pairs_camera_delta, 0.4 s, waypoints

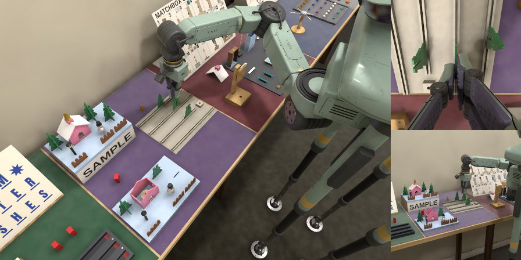R -74 -138 985, -1 58 81, -79 -50 35, 2. Base. Camera 827, 0 -58 -82

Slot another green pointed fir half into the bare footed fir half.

position x=-12 y=+30 z=-67 rotation rx=+0.2 ry=-11.1 rz=-16.0 grip=-2 | base forward=+0 left=+0 turn_left=+0.0
